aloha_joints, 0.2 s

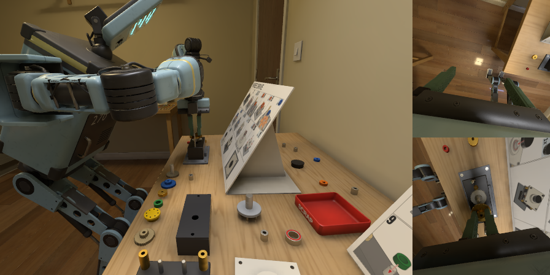R joints 121 25 -82 104 -91 97 -12, 485 -73 100, 0 0 -100, 100 0 0, 16. L joints 136 66 -74 109 105 -114 47, 448 363 248, 0 0 -100, 0 -100 0, 110. Torso joints 305. Base. Camera 570 -757 297, -6 95 -30, 100 5 -5
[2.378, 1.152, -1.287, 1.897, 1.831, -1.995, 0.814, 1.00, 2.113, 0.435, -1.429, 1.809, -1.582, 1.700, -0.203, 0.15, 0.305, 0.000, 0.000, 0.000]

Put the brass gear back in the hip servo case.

[2.378, 1.152, -1.287, 1.897, 1.831, -1.995, 0.814, 1.00, 2.104, 0.436, -1.434, 1.811, -1.591, 1.693, -0.202, 0.10, 0.305, 0.000, 0.000, -0.001]
